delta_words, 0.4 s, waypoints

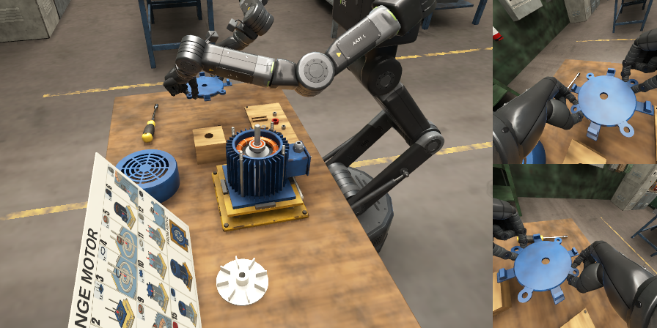R -102 544 1109, -20 94 -28, -81 0 58, 5, tips 15 33 124, 17 61 125, 7 45 62, -10 43 56, -22 41 51. L -179 548 999, 19 94 28, 82 0 -58, 6, tips 15 -31 124, 16 -59 125, 6 -45 63, -10 -43 56, -22 -42 51. Base. Camera 702, -1 64 77, 100 1 0

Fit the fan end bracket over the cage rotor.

R right 2 up 90 tipaway 0 close 5t502515495i502485495m500500500r500500500l500500500 L left 2 up 89 near 1 tipaway 0 close 6t501483494i503517493m500500501r500500501l500500500 B500500500
